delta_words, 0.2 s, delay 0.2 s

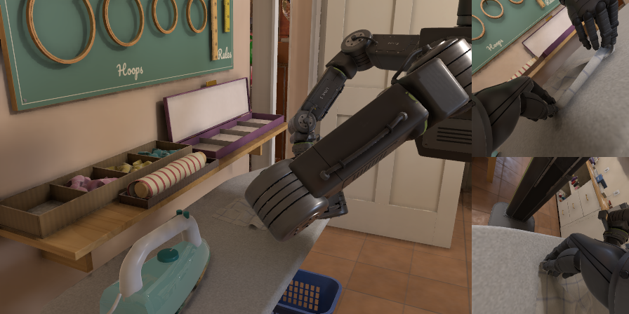R 195 455 1072, -22 97 10, 36 18 -91, 0, tips 13 39 105, 18 45 106, 5 39 105, -10 38 103, -23 40 92. L 99 465 921, -27 90 33, 58 43 -69, 0, tips 14 -39 104, 18 -44 106, 3 -35 103, -11 -38 102, -23 -40 92. Base. Camera 1366, 0 30 95, 100 0 0

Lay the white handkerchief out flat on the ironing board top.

R right 3 down 10 away 2 tipaway 4 ccw 15 tipleft 3t504530484i498480491m500491495r500500500l500500500 L right 0 tipaway 0t502473485i497520490m501503498r500500500l500500500
